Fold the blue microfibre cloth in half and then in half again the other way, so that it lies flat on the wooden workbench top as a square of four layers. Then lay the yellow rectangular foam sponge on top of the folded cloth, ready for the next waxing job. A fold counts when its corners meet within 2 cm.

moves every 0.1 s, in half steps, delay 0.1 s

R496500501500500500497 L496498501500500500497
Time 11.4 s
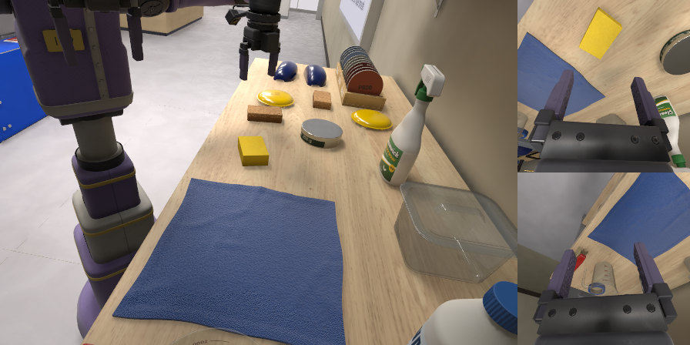C536 R456535349500600500581500559068e400498349 L507559419500600500581500559068e493520473

R499508493503514500500 L490496492503514500500
R501520480507534505492 L481492479507534505492
R505530466511554506500 L473488467511554506500
R508538461515566505495 L469484460515566505495
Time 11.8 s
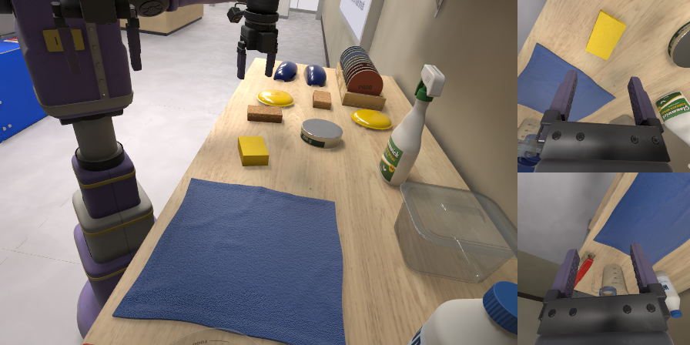C536 R456538345498600504590500543060e401499348 L505558416498600504590500544060e494518470

R508542455518574502500 L464482457518574502500
R508544452518582500494 L460482453520582501494e508452420
R511540450519588497500 L457482450520588498500e502454412
R511534447520592493495 L456480448520592495495e493456412
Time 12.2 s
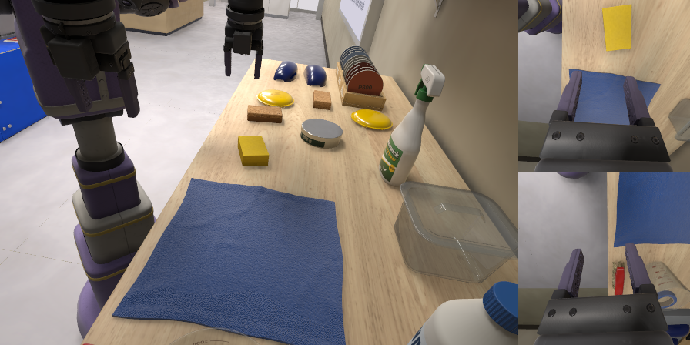C536 R460548335503598519599500486049e406507348 L498554405504598519599499485049e497508455

R511522447520594490500 L456480448520592493500
R510508448518594487494 L456480445518592487494
R511496450512592484500 L457482447515592484500
R510484451509590481496 L459482448511590482496e473474438
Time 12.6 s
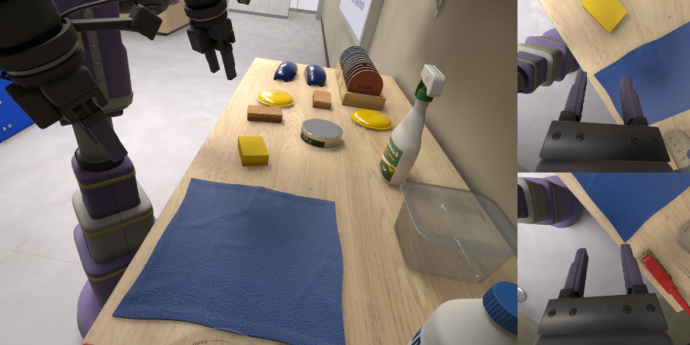C536 R464552322526594523565500424038e408513348 L489550393527593523565500424038e494499437

R508478455508584479500 L460482453508584482500
R506476459505578479497 L464482457505578482497
R508478464502570482500 L471486462502568485500
R507482469499558484500 L476488468499556487500
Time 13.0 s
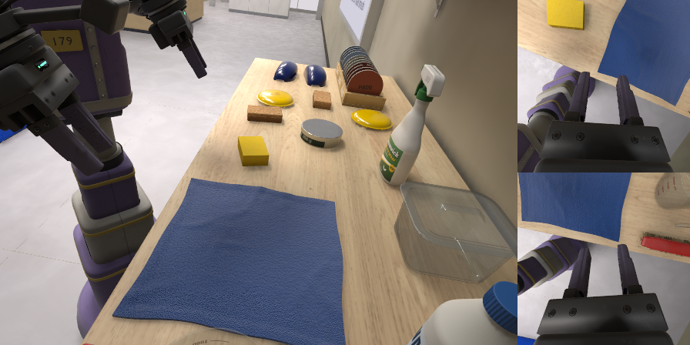C536 R466548311548587505509500400031e398512343 L481547382549587505508501400031e489494426

R505486482499538490500 L484492479498538491500
R499492496499518496500 L492496494
R497496503
L499498501500500500500
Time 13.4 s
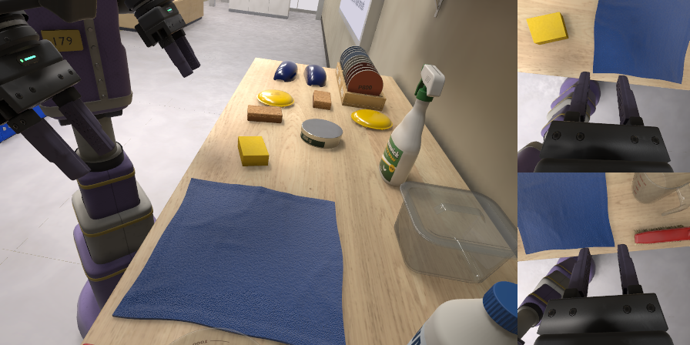C536 R467546307553584492485500401031e394510342 L478546378553584492486500401031e487493424

hold
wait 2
L498500504
R494498508 L497498506
R492498510 L497498506
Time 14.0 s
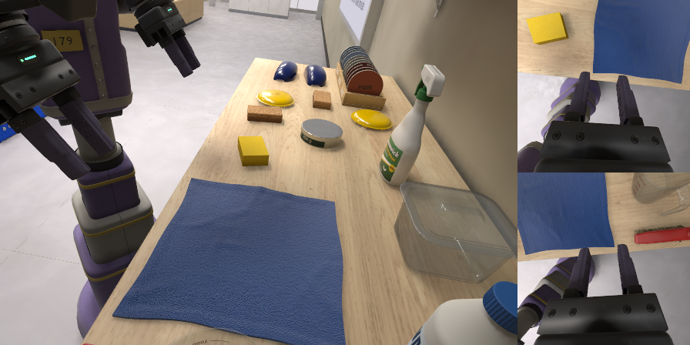C536 R467546307553584492485500401031e394510342 L478546378554584492485500401031e487493424

hold
hold
hold
R498500504
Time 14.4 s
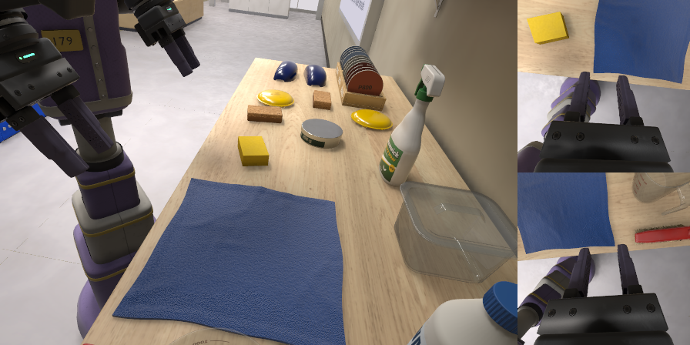C536 R467545308553584492485500401031e393509341 L478545378554584492486500401031e487493424

R498506504 L498504504
R497516506e508522500 L498516504e509534495
R496528504e507538499 L499528501e515558492
R497538503e507550496 L500538500e513566491
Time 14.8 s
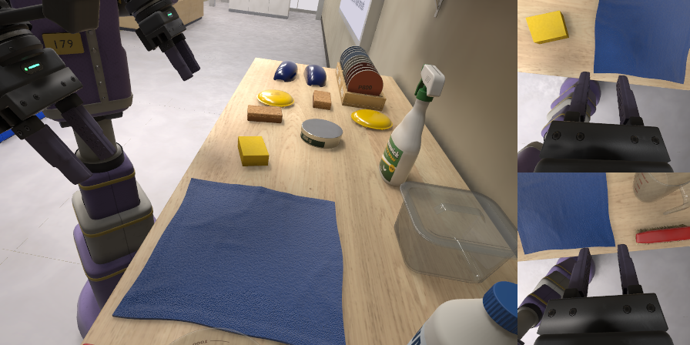C536 R467549308553584492485500401031e393513341 L478549379553584492485500401031e489499423

R498548504e506556495 L499548501e513568491
R497552506e505558493 L497554503e512572489
R496548504e506556495 L497550503e510568491
R496546504e507554496 L499546501e509562492
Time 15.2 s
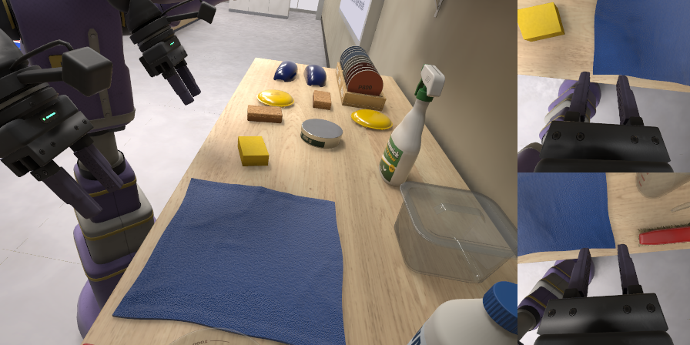C536 R467559308553584492485500401031e393522340 L478559378553584493486500401031e491510422

R497544506e507552496 L499542501e507560493
R497544506e507552496 L497542503e509560492
R498542504e507552496 L498544504e507558493
R497540503e507550496 L500542503e507556493
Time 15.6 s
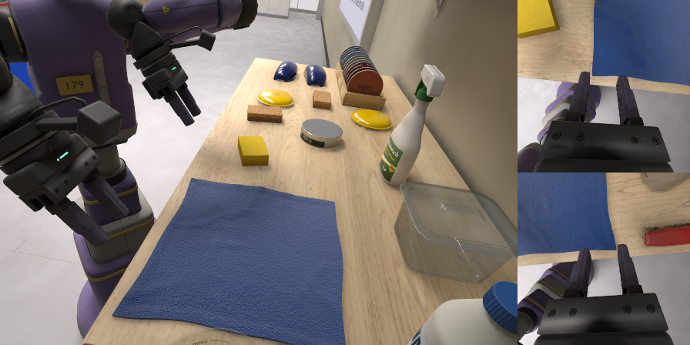C536 R467570308553584492485500401031e392533338 L478569378553584492485500401031e493524420

R496538504e507548496 L499538501e507556493
R496540504e507550496 L497540503e506556492
R498544504e509552495 L497542503e506558492
R498544504e509554495 L499544501e508562490
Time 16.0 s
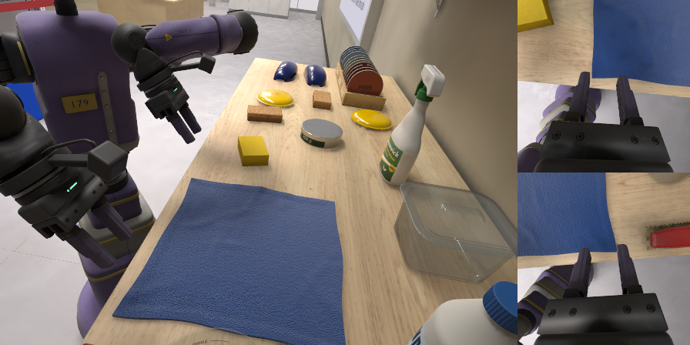C536 R467580308553584492485500401031e391547336 L478580378553584492485500401031e494539418

R498542504e506554495 L499544501e508562490
R496536504e506552495 L498536504e506558492
R496524504e507544496 L498524504e506546495
R498512504e509530498 L497514503
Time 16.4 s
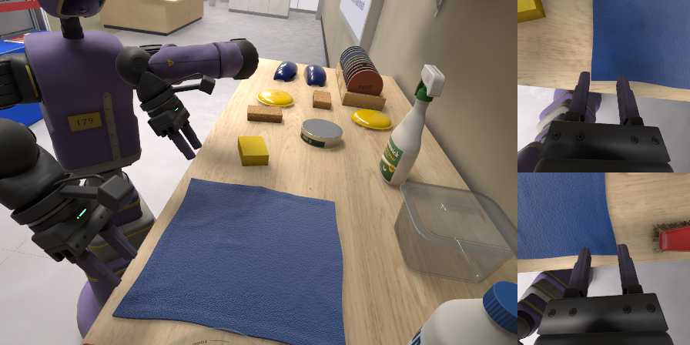C536 R467588308553584492485500401031e391555335 L478588379553584492486500401031e496549417

hold
hold
hold
hold
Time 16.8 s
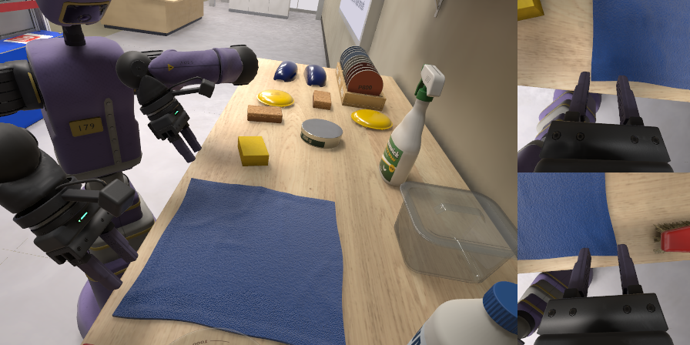C536 R467589308553584492485500401031e391558334 L478589379554584492486500401031e496552417

hold
R494518505 L497518500500502503500e503502503
R493536507 L496536498500502506500e504504504
R491544505500502500500 L497544497500502506500e503504503
R494546505 L497546497500502506500e500502500
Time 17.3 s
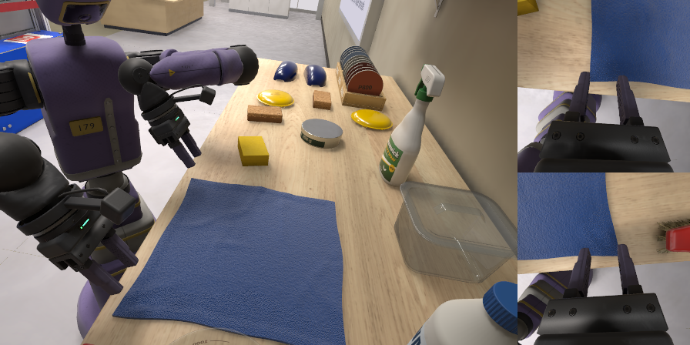C536 R466593308553584492485500401031e389560334 L477593378552585492485500401031e496552417

R496544504 L497544500e500502497
R496542504 L496542501500502503500e500506494
R496536504 L497536503e502510496
R498528504 L497526503e500512494
